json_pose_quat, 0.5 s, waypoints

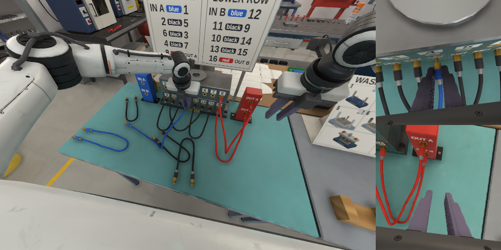R 483 -228 1048, 29 -3 -96, -11 -99 0, 25. L 614 102 922, 30 -3 -95, -11 -99 0, 15. Base. Head 10 52. Camera 144 13 1366, 61 11 -79, 17 -98 0
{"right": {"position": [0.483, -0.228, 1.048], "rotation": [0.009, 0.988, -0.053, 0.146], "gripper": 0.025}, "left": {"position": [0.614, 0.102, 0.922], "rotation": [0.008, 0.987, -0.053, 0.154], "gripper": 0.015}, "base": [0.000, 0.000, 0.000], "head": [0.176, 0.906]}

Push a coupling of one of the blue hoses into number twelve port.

{"right": {"position": [0.484, -0.228, 1.048], "rotation": [0.006, 0.988, -0.054, 0.146]}, "left": {"position": [0.620, 0.102, 0.922], "rotation": [0.009, 0.986, -0.052, 0.158], "gripper": 0.000}, "head": [0.168, 0.889]}
